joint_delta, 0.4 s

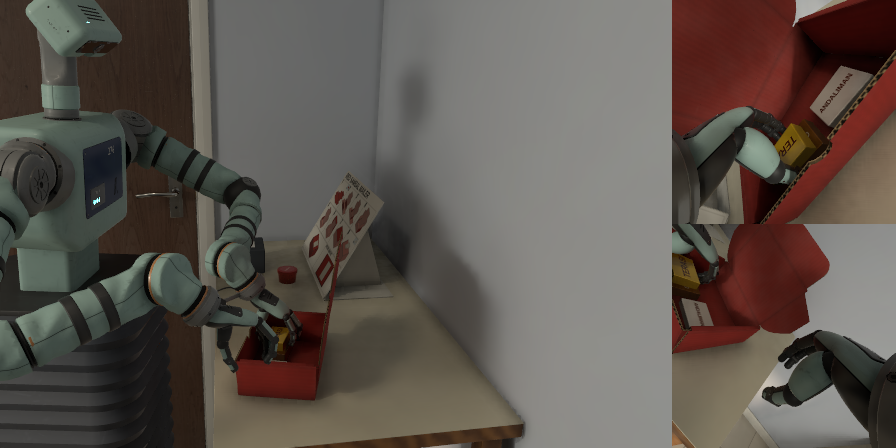R joints 2 57 -10 131 57 -71 41, 406 -284 137, 20 -1 -98, 92 35 19, 40, tips 12 13 104, 18 66 105, 3 65 105. L joints 65 18 -85 95 57 -105 118, 425 -24 39, 3 19 -98, -99 15 0, 52, tips 12 -7 105, 18 -71 105, 3 -71 105. Torso joints 331. Base. Camera 529 -1098 610, 1 96 -28, 100 0 3

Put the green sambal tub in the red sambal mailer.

R500500500500500499501501t500500500i500500500m500500500 L524533541569569429517507t500506500i500494500m500494500 B500500500
